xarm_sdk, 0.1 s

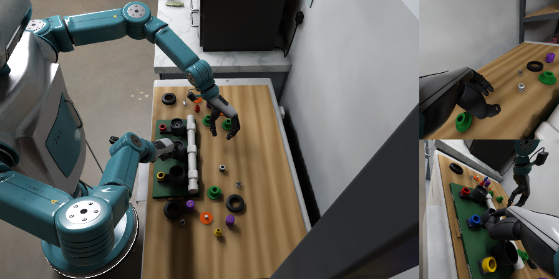R 436 -49 61, 2 2 -100, 78 62 3, 0, tips 32 78 94, 29 111 121, 5 40 64. L 634 41 82, -11 -41 -91, -97 25 0, 34, tips 15 -22 124, 21 -71 126, 4 -71 125. Base. Camera 526 -588 900, 6 60 -80, 100 -6 3
right.set_servo_cartesian([436.2, -49.0, 60.9, 178.3, -0.4, 128.7])
right.set_gripper_position(0)
right.move_thumb(32.4, 77.8, 94.2)
right.move_index(28.6, 110.8, 121.0)
right.move_middle(5.0, 39.9, 63.9)
left.set_servo_cartesian([633.6, 40.8, 82.2, 179.9, -25.0, -104.5])
left.set_gripper_position(298)
left.move_thumb(15.2, -22.5, 123.9)
left.move_index(20.9, -70.8, 125.6)
left.move_middle(3.7, -71.5, 124.7)
base.move(0.0, 0.0, 0.0)

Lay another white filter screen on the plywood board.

right.set_servo_cartesian([436.0, -50.0, 52.8, 180.1, -0.1, 128.6])
right.move_thumb(32.3, 77.7, 94.1)
right.move_index(28.7, 108.5, 122.2)
right.move_middle(5.0, 39.6, 64.3)
left.set_servo_cartesian([634.6, 41.2, 81.5, 179.8, -25.1, -104.5])
left.set_gripper_position(299)
left.move_thumb(15.5, -22.6, 123.9)
left.move_index(20.9, -70.4, 125.2)
left.move_middle(3.7, -71.6, 124.7)
base.move(0.2, 0.1, 0.0)
